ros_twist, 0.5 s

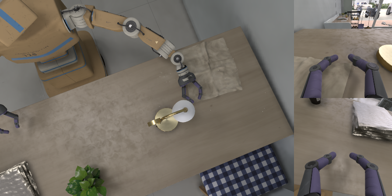R 504 -214 870, 67 2 -74, 17 -98 12, 34, tips 0 -26 146, 0 25 147. L 690 689 799, 93 12 -36, 12 -99 0, 25, tips 0 21 146, 0 -20 146. Camera 772 382 1937, -16 6 -99, 37 93 0

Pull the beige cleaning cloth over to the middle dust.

right_twist: {linear: {x: 0.001, y: 0.000, z: -0.001}, angular: {x: 0.00, y: 0.00, z: 0.00}}
right_gripper: {position: 0.034}
right_thumb: {thumb_x: 0.000, thumb_y: 0.000, thumb_z: 0.000}
right_index: {index_x: 0.000, index_y: 0.000, index_z: 0.000}
left_twist: {linear: {x: 0.012, y: 0.004, z: -0.064}, angular: {x: 0.00, y: 0.02, z: -0.02}}
left_gripper: {position: 0.026}
left_thumb: {thumb_x: 0.000, thumb_y: 0.000, thumb_z: 0.000}
left_index: {index_x: 0.000, index_y: 0.000, index_z: 0.000}
